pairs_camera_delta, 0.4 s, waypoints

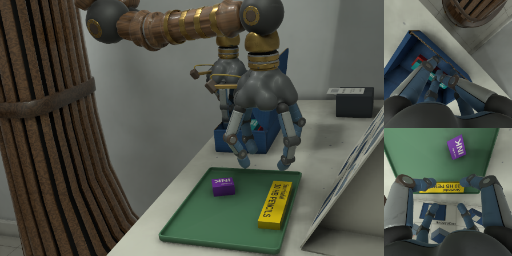R 155 53 914, 9 94 32, 90 -21 38, 85, tips 0 -52 179, 53 0 179, 0 53 179, -53 0 179. L 111 -34 1335, 3 94 33, -93 -9 35, 0, tips 0 -27 161, 32 -5 189, -1 -35 190, -24 -3 188. Base. Camera 1254, -9 -95 -30

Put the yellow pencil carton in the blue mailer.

R: position x=+15 y=+41 z=-20 rotation rx=-1.0 ry=+0.2 rz=-0.3 grip=-1 thumb thumb_x=+0 thumb_y=+0 thumb_z=+0 index index_x=+0 index_y=+0 index_z=+0 middle middle_x=+0 middle_y=+0 middle_z=+0 ring ring_x=+0 ring_y=+0 ring_z=+0 | L: position x=+0 y=+0 z=+0 thumb thumb_x=+0 thumb_y=-1 thumb_z=-1 index index_x=+0 index_y=+1 index_z=+0 middle middle_x=+1 middle_y=+4 middle_z=-1 ring ring_x=-8 ring_y=+0 ring_z=+1 | base forward=+0 left=+0 turn_left=+0.0
